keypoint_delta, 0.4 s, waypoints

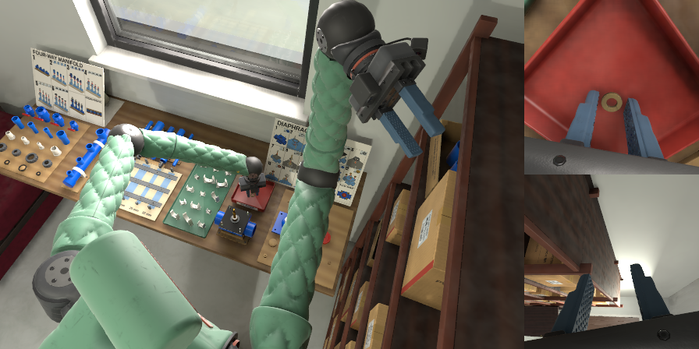R 215 392 314, 41 13 -90, 19 -98 -5, 40. L -32 1472 855, 0 100 0, 97 0 23, 28. Base. Camera 1482, 1 84 55, 100 -1 0

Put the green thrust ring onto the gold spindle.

R500500500 L501444497504500503496501499 B500500500
